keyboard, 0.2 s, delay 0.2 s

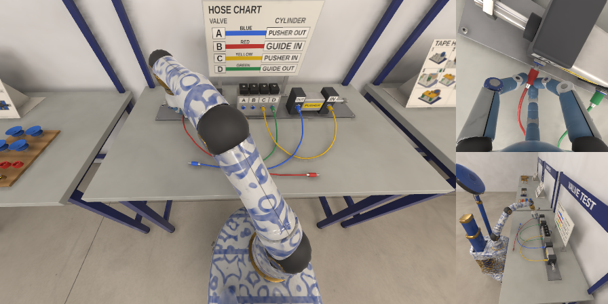R -195 435 559, -2 94 33, 100 3 -5, 8, tips 0 -16 146, 4 9 143, -7 7 143. Base. Head 0 53. Camera 505, 0 79 61, 100 0 0

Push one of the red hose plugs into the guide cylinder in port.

> w4 z2
